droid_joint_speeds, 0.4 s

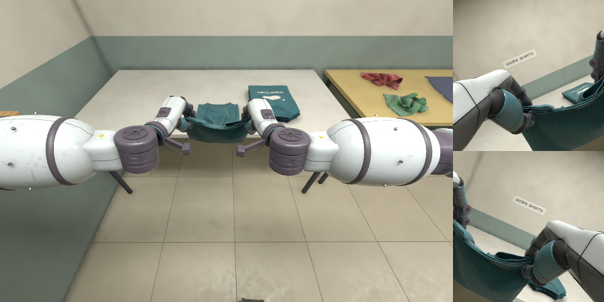R joints 98 53 -95 136 -4 -75 101, 660 -71 1067, 60 20 -77, 79 0 62, 0, tips 22 46 152, 30 67 154, 6 66 153. L joints 105 61 -103 137 -5 -66 105, 663 127 1073, 61 -21 -77, -78 0 -62, 0, tips 22 -48 152, 30 -68 154, 6 -68 153. Torso joints 486. Base. Head 0 49. Camera 188 0 1448, 66 0 -75, 0 -100 0

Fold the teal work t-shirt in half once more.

[0.00, 0.00, 0.00, 0.00, 0.00, 0.00, 0.00, 1.00, 0.000, 0.000, 0.000, 0.000, 0.000, 0.000, 0.000, 0.000, 0.000, 0.00, 0.00, 0.00, 0.00, 0.00, 0.00, 0.00, 1.00, 0.000, 0.000, 0.000, 0.000, 0.000, 0.000, 0.000, 0.000, 0.000, 0.000, 0.165, 0.000, 0.001, 0.00, 0.00]
